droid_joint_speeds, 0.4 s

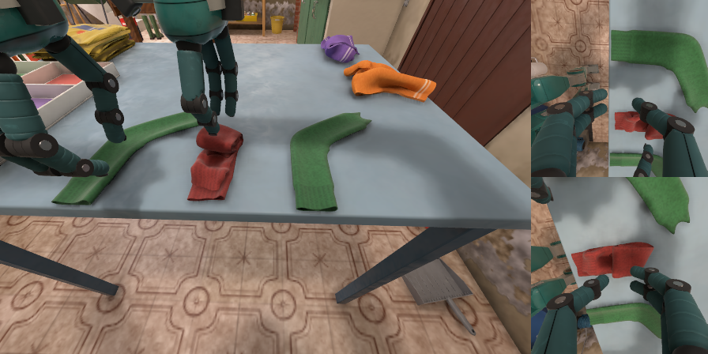R joints 100 22 -89 84 -85 75 -90, 422 65 77, 0 0 -100, 99 -13 0, 29, tips 0 -23 145, 12 23 147, -12 22 146. L joints 119 60 -123 128 -85 50 79, 342 175 87, 0 1 -100, 100 -4 0, 34, tips 0 26 146, 12 -25 147, -12 -25 147. Torso joints 483. Base. Head 0 49. Camera 186 0 215, 66 0 -75, 0 -100 0

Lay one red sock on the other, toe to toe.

[0.03, 0.39, 0.04, 0.26, 0.07, 0.05, 0.41, 0.76, 0.000, 0.000, 0.000, 0.000, 0.000, 0.000, 0.000, 0.000, 0.000, -0.01, -0.06, 0.03, -0.02, 0.00, 0.00, 0.05, 0.76, 0.000, -0.002, 0.000, 0.000, 0.003, 0.000, 0.000, 0.003, -0.001, 0.000, 0.000, 0.000, 0.000, 0.00, 0.00]
